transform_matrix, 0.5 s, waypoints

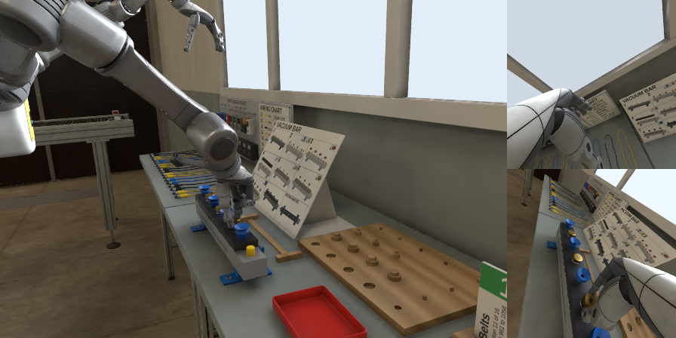R 475 -526 95, 1 -1 -100, 79 62 0, 13, tips 15 30 134, 17 70 135, 7 47 78, -11 43 70. L 674 -30 506, 0 0 -100, -100 0 0, 104, tips 9 10 133, 25 -112 135, 6 -113 135, -11 -113 131. Camera 85 -1242 415, 51 82 -24, 84 -54 -5
right matrix: -0.619 0.786 0.008 0.475 0.786 0.619 -0.008 -0.526 -0.011 0.001 -1.000 0.095; gripper: 0.013; thumb: 0.015 0.030 0.134; index: 0.017 0.070 0.135; middle: 0.007 0.047 0.078; ring: -0.011 0.043 0.070
left matrix: 0.000 -1.000 -0.002 0.674 -1.000 0.000 0.002 -0.030 -0.002 0.002 -1.000 0.506; gripper: 0.104; thumb: 0.009 0.010 0.133; index: 0.025 -0.112 0.135; middle: 0.006 -0.113 0.135; ring: -0.011 -0.113 0.131

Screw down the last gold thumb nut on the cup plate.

right matrix: -0.415 0.910 0.009 0.475 0.910 0.415 -0.012 -0.527 -0.014 0.003 -1.000 0.096; gripper: 0.000; thumb: 0.015 0.040 0.132; index: 0.018 0.060 0.132; middle: 0.007 0.048 0.072; ring: -0.011 0.043 0.064
left matrix: 0.000 -1.000 -0.002 0.674 -1.000 0.000 0.001 -0.030 -0.001 0.002 -1.000 0.506
